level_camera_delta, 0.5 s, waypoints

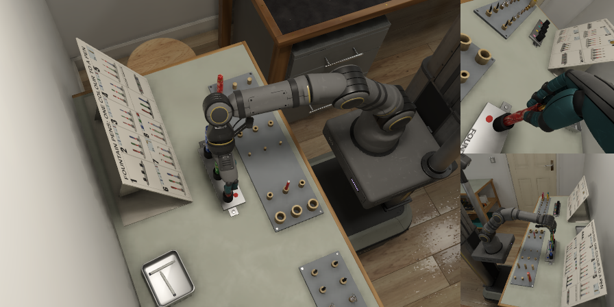R 35 1183 481, 0 100 0, 18 0 -98, 4, tips 13 31 104, 18 49 105, 3 47 105. Base. Camera 2148, 3 90 43, 100 -3 0

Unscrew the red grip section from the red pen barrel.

R500500500500500500510t500494500i500506500m500506500 B500500500
